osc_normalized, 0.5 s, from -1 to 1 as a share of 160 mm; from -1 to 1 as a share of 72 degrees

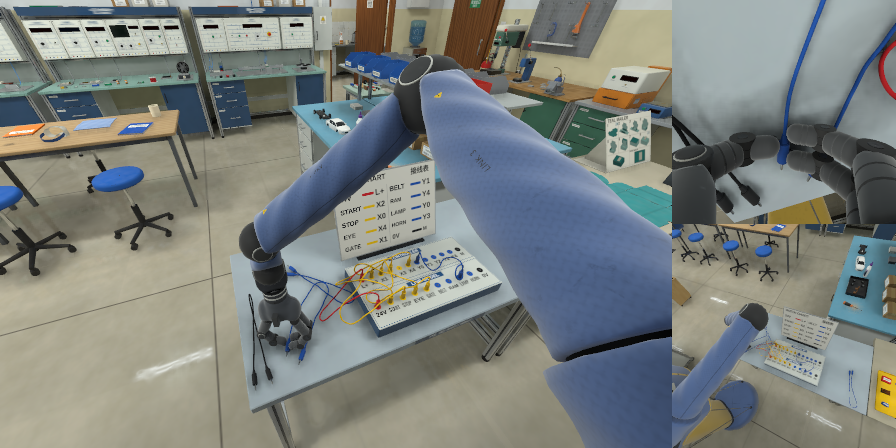R 547 116 4, -18 -9 -98, -4 -99 10, 7, tips 0 -16 158, 15 12 159, -15 14 160. Base. Head -2 38. Camera 143 -5 752, 78 -3 -62, -3 -100 0

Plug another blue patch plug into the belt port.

[-0.006, 0.002, -0.003, 0.000, 0.000, 0.000, 0.74, 0.000, -0.013, 0.006, 0.000, 0.017, 0.007, 0.000, 0.013, 0.008, 0.000, 0.000, 0.000, 0.000, 0.000]
